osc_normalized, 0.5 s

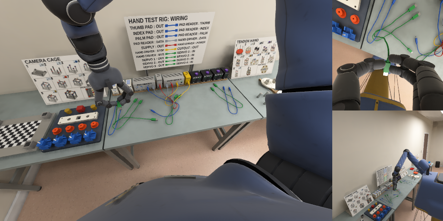R 502 125 234, -1 0 -100, 35 -94 0, 7, tips 0 -17 158, 15 11 160, -15 14 160. Base. Head -12 52. Camera 129 -18 614, 60 -13 -79, -21 -98 0

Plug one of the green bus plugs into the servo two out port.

[0.043, 0.149, 0.213, 0.002, 0.005, -0.493, 1.00, 0.000, 0.000, 0.000, 0.000, 0.000, 0.000, 0.000, 0.000, 0.000, 0.000, 0.000, 0.000, 0.000, 0.000]
